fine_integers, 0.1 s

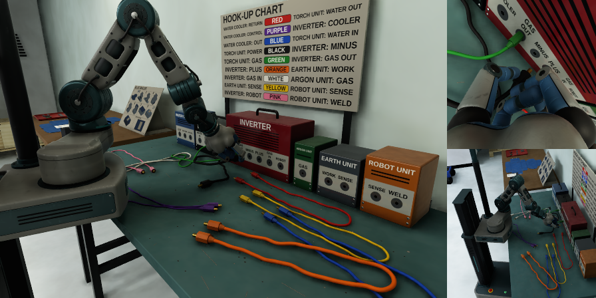R 561 150 70, 63 23 -74, 35 -94 1, 18, tips 0 -17 157, -13 0 127, 0 21 158, 24 0 97. Base. Camera 138 -742 391, 37 88 -28, 92 -39 -2
56146,15039,6994,-27808,-5037,-10763,1805,0,-1653,15703,-1272,0,12650,0,2052,15822,2351,0,9664,0,0,0

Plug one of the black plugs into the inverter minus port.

57578,15943,6524,-26875,-6939,-10359,312,0,-868,15326,-1314,0,12627,0,995,15357,2347,0,9873,-8,2,-1
